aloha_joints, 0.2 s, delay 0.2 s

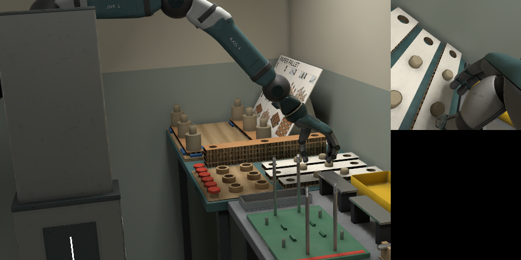R joints 102 79 62 3 0, -72 -694 59, 0 1 -100, -21 -98 -1, 47, tips 15 16 124, 22 78 126, 4 78 126. Torso joints 868. Base. Camera -1523 -109 563, 95 -16 -25, -18 -98 -6
[1.780, 1.375, 1.080, 0.049, -0.001, 0.49, 0.015, 0.016, 0.124, 0.022, 0.078, 0.126, 0.004, 0.078, 0.126, 0.868, 0.000, 0.000, 0.000]

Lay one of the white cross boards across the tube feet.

[1.781, 1.412, 1.050, 0.029, -0.001, 0.49, 0.015, 0.016, 0.124, 0.021, 0.079, 0.126, 0.004, 0.079, 0.126, 0.868, 0.000, 0.000, 0.000]
